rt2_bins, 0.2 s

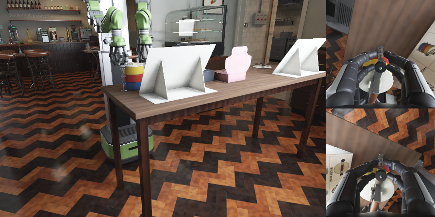R 614 -208 992, 0 0 -100, -92 -40 0, 12, tips 18 -13 147, 18 15 146, -18 22 147, -18 -21 147. L 572 -22 991, 0 0 -100, 92 39 0, 13, tips 18 13 146, 18 -16 146, -18 -21 146, -18 22 147. Base. Camera 1823 -597 1160, -82 46 -34, 49 87 -2

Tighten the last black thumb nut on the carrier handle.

0 128 128 128 128 128 124 248 128 131 128 128 126 128 128 128 128 128 128 128 129 128 128 128 128 124 245 128 125 128 128 130 128 128 128 128 128 128 128 128 128 128
